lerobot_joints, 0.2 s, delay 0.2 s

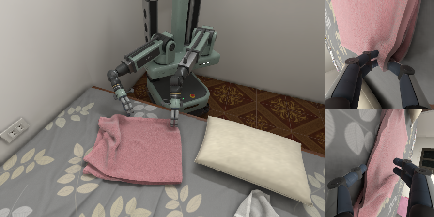R joints 69 80 9 58 -75 -92, 400 -535 58, 82 13 -56, 55 9 83, 59, tips 0 -39 145, 12 38 147, -12 38 146. L joints -48 85 139 -20 -46 30, 568 -321 38, 60 -31 -74, -66 34 -67, 0, tips 0 8 146, 12 -9 147, -12 -6 147. Torso joints 193. Camera 1068 -612 775, -63 28 -73, 39 92 1
{"right_j1.pos": 69.3, "right_j2.pos": 80.2, "right_j3.pos": 9.5, "right_j4.pos": 57.5, "right_j5.pos": -74.6, "right_j6.pos": -91.9, "right_grip.pos": 47, "right_thumb_x.pos": 0.0, "right_thumb_y.pos": -38.8, "right_thumb_z.pos": 145.0, "right_index_x.pos": 11.5, "right_index_y.pos": 37.7, "right_index_z.pos": 146.8, "right_middle_x.pos": -11.5, "right_middle_y.pos": 37.8, "right_middle_z.pos": 146.3, "left_j1.pos": -48.2, "left_j2.pos": 85.0, "left_j3.pos": 139.1, "left_j4.pos": -19.7, "left_j5.pos": -46.2, "left_j6.pos": 29.8, "left_grip.pos": 0, "left_thumb_x.pos": 0.0, "left_thumb_y.pos": 8.3, "left_thumb_z.pos": 146.0, "left_index_x.pos": 11.5, "left_index_y.pos": -8.6, "left_index_z.pos": 146.9, "left_middle_x.pos": -11.5, "left_middle_y.pos": -5.9, "left_middle_z.pos": 147.0, "t1.pos": 193.0}

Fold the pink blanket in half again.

{"right_j1.pos": 69.3, "right_j2.pos": 80.2, "right_j3.pos": 9.5, "right_j4.pos": 57.5, "right_j5.pos": -74.6, "right_j6.pos": -91.9, "right_grip.pos": 48, "right_thumb_x.pos": 0.0, "right_thumb_y.pos": -39.0, "right_thumb_z.pos": 145.0, "right_index_x.pos": 11.5, "right_index_y.pos": 37.6, "right_index_z.pos": 146.9, "right_middle_x.pos": -11.5, "right_middle_y.pos": 38.2, "right_middle_z.pos": 146.3, "left_j1.pos": -49.7, "left_j2.pos": 86.0, "left_j3.pos": 112.8, "left_j4.pos": -26.7, "left_j5.pos": -40.9, "left_j6.pos": 35.9, "left_grip.pos": 0, "left_thumb_x.pos": 0.0, "left_thumb_y.pos": -21.6, "left_thumb_z.pos": 127.2, "left_index_x.pos": 11.5, "left_index_y.pos": 14.1, "left_index_z.pos": 135.3, "left_middle_x.pos": -11.5, "left_middle_y.pos": 17.1, "left_middle_z.pos": 134.5, "t1.pos": 193.0}
